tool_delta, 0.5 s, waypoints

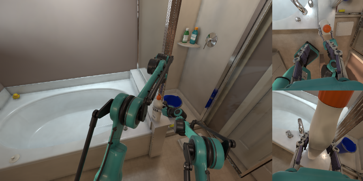R 177 789 723, -46 50 73, 84 0 54, 48. L 148 576 662, 0 100 0, 90 0 43, 60. Camera 1598, 0 64 77, 100 0 0

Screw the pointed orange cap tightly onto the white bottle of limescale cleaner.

R521516553499500500491 L496475496500499500500
